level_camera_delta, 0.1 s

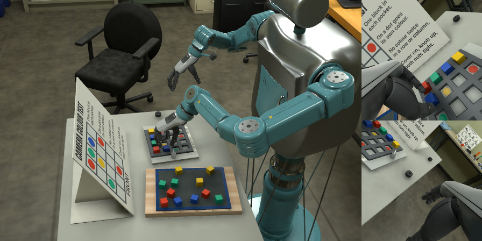R 35 946 1514, 10 99 3, -95 11 -30, 96, tips 15 -12 123, 21 106 124, 4 106 125. L -36 977 1164, 0 100 0, 97 0 23, 15, tips 16 -26 124, 15 -68 125, 7 -45 63. Base. Camera 1024, 1 60 80, 100 -2 0

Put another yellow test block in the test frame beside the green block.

R500500500t500500500 L504474492500499500498t499501500i501500500m500502507 B500500500
